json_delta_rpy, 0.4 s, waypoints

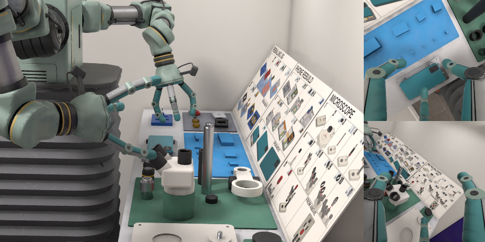R 284 -424 1029, 82 57 -7, 57 -82 3, 142, tips 0 -82 147, 71 41 147, -71 41 147. L 372 153 884, 25 -19 -95, -4 -98 19, 84, tips 0 50 147, 43 -25 146, -43 -25 147. Base. Camera 322 -1565 1313, 4 97 -25, 100 -3 3

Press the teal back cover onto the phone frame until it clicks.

{"right": {"position": {"x": 0.3, "y": 0.1, "z": -0.2}, "rotation": {"roll": -0.1, "pitch": 0.0, "yaw": 0.0}}, "left": {"position": {"x": 3.8, "y": -2.9, "z": 5.4}, "rotation": {"roll": -0.8, "pitch": -1.2, "yaw": 0.0}, "thumb": {"thumb_x": 0.0, "thumb_y": 0.3, "thumb_z": 0.0}, "index": {"index_x": 0.5, "index_y": -0.1, "index_z": 0.4}, "middle": {"middle_x": -0.4, "middle_y": -0.1, "middle_z": 0.0}}, "base": {"forward": 0.1, "left": -0.2, "turn_left": 0.0}}
